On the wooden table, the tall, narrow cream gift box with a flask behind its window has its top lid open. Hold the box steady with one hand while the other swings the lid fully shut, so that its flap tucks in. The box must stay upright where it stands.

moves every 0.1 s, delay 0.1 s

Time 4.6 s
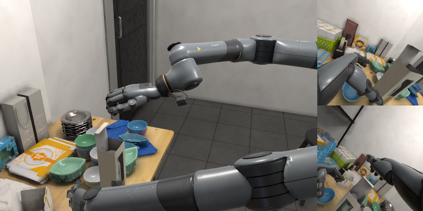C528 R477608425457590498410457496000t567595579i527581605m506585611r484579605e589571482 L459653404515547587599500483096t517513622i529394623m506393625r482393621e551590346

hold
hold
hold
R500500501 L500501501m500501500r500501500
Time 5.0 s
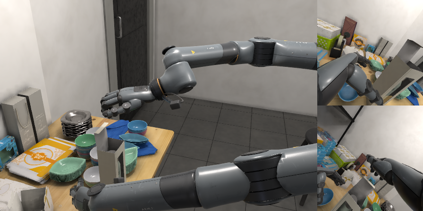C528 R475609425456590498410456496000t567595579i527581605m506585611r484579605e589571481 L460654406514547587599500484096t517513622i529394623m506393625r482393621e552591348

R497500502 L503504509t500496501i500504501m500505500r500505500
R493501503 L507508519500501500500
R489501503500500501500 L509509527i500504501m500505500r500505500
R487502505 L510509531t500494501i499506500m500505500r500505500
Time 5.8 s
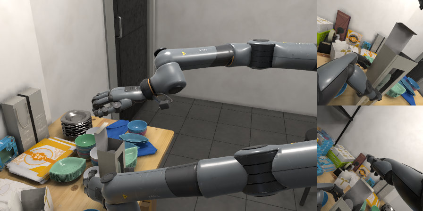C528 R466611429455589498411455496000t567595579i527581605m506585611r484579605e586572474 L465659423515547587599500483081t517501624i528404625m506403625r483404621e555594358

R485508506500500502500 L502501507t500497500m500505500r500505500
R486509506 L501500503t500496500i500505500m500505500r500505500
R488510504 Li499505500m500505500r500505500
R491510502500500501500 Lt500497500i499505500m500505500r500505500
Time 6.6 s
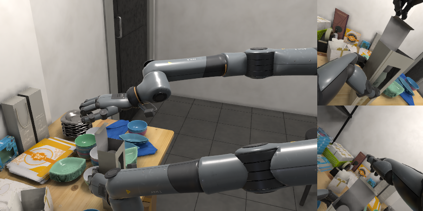C528 R457618432453588498412453496000t567595579i527581605m506585611r484579605e583576464 L466660426515547587599500483061t517494624i527417625m506416625r484415621e556595360

Lt500497500i500505500m500505500r500501500
Lt500501500i500501500m500505500r500499500
R500501500 Lt500498500i500501500m500500499r500501500
R500507500 Lt500493500i500502500r500501500
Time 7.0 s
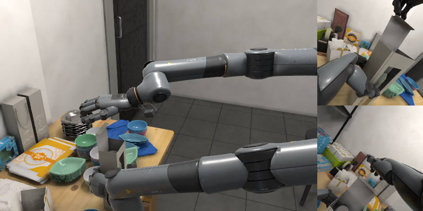C528 R457618432453588498412453496000t567595579i527581605m506585611r484579605e583576464 L466660426515547587599500483058t517495624i527420625m506420625r484417621e556595360

R500514500 Lt501488500i500505500m500501500
R502518499 Lr500501500
R506519498 Li499507499m500504500r500502500
R513515496 Lt501490499m500504499
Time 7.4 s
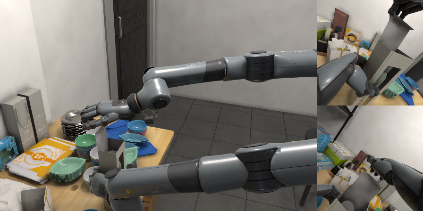C528 R458626431453588498412453496000t567595579i527581605m506585611r484579605e583579464 L466660426515547587599500483056t517492624i527421625m506419625r484418621e556595360

R518509495
R521502494500501499500 Lm500503500r500502500
R523501493500500498500 Lt501489500
R522503492500500497500
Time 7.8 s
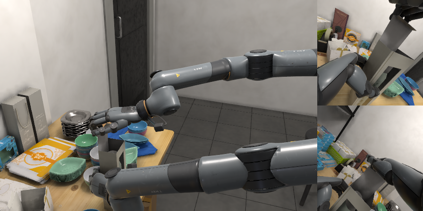C528 R467628429454589498411454496000t567595579i527581605m506585611r484579605e586579473 L466660426515547587599500483055t517492623i526421625m506420625r484418621e556595360

R520507493500500497500
R517511494500500497500
R513513496500500497500
R509512496e503508502
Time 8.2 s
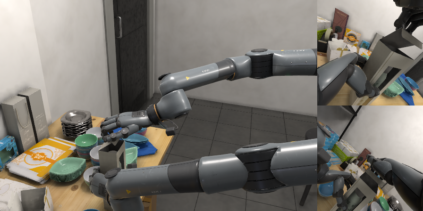C528 R474632426457590498410457497000t567595579i527581605m506585611r484579605e589581477 L466660426515547587599500483055t517492624i526421625m506420625r484419621e556595360

R507511498500500498500e502508501
R505510498
R503507499
R501504499
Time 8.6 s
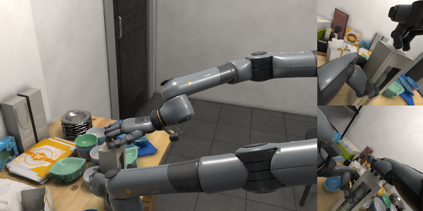C528 R476636425459591498409459497000t567595579i527581605m506585611r484579605e589584478 L466660426515547587599500483055t517492624i526422625m506420625r484419621e555595360

hold
R500502500m500499500
hold
R500501500 Lt501492500i500504500
R501497500 Lt500497500i500501500m500501500r500501500
R502492500 Lt500501500i500499500m500499500r500499500
R503485501 Lt500501500i500499500m500498500r500498500
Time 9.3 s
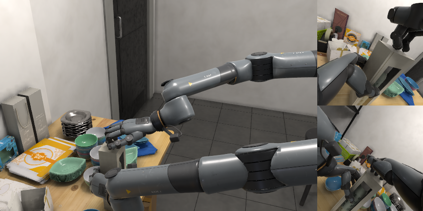C528 R477635425459591498409459497000t567595579i527581605m506585611r484579605e590583478 L466660426515547587599500483056t516493624i526421625m506420625r484418621e555595360

R505480502 Lt500502500i500498500m500498500r500497500
R508478502 Lt500502500i500497500m500497500r500497500
R510478504 L500500499t500505500i501493500m500493500r499494500
R512479504 L498499494t500510500i501487500m500487500r499489500
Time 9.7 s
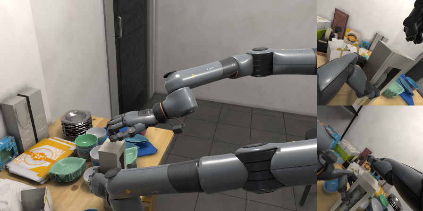C528 R479627426459591498409459496000t567595579i527581605m506585611r484579605e591579483 L466660426515547587599500483062t516496624i527418625m506417625r484415621e555595360

R514480505 L496499487t501513499i501486500m500484500r499485500
R516482506 L494497478t501514498i501485500m500482500r499484500
R517483507 L493496471i501490499r499491500e493495481
R518484507 L492493464t500504499i501494499r499493500e491490476
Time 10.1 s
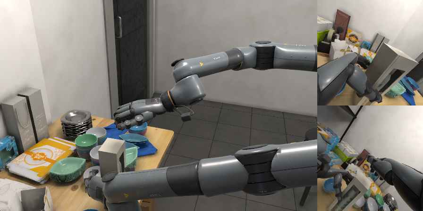C528 R486619429459591498409459497000t567595579i527581605m506585611r484579605e595575490 L464659419515547587599500483096t517511622i528400625m506397625r482398621e554594355

R518486507 L493491461t500501500i500496499e491485473
R517489507 L495488460
R516491506500500499500 L499486462m500499500
R512494505 L502485470
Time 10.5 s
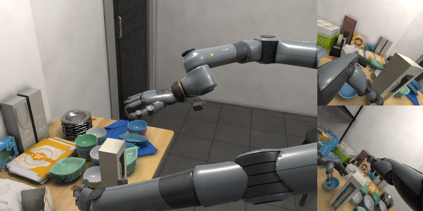C528 R493613432459591498409459496000t567595579i527581605m506585611r484579605e600572496 L461655402515547587599500484096t517513622i529396624m506394625r482393621e550586341

R509496504 L504488479
L503494490
R501499501
hold
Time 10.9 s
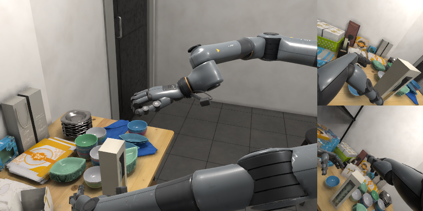C528 R496612433459591498409459496000t567595579i527581605m506585611r484579605e602571498 L463651395515547587599500483096t517513622i529396624m506393625r482393621e549580335

hold
hold
hold
hold
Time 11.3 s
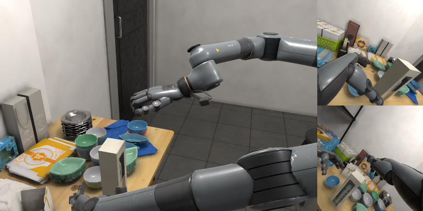C528 R496612433459591498409459496000t567595579i527581605m506585611r484579605e602571498 L463651395515547587599500483096t517513622i529396624m506393625r482393621e549580335

hold
hold
hold
hold
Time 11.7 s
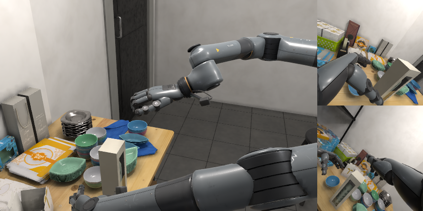C528 R496612433459591498409459496000t567595579i527581605m506585611r484579605e602571498 L463651395515547587599500483096t517513622i529396624m506393625r482393621e549580335

hold
hold
hold
hold
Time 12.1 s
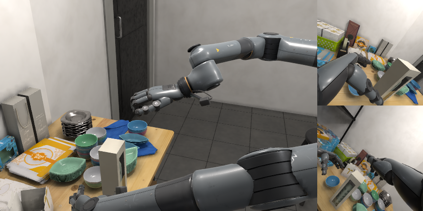C528 R496612433459591498409459496000t567595579i527581605m506585611r484579605e602571498 L463651395515547587599500483096t517513622i529396624m506393625r482393621e549580335

done
